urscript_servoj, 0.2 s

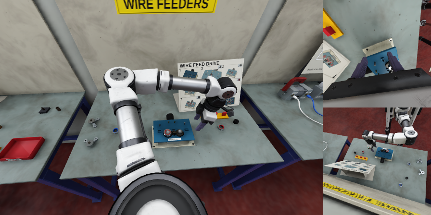R joints -22 103 92 117 80 96 5, 594 -207 109, 3 23 -97, -99 16 1, 57. Torso joints 608. Base. Head -4 47. Camera 250 -5 600, 68 -5 -73, -7 -100 0
servoj([-0.3909, 1.7916, 1.6048, 2.0470, 1.4010, 1.6725, 0.0933])
rq_move(123)
set_torso([0.608])
set_base([0.000, 0.000, 0.0000])
set_head([-0.0678, 0.8145])

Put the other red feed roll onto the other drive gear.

servoj([-0.2727, 1.7366, 1.6096, 1.9481, 1.4769, 1.6103, 0.3640])
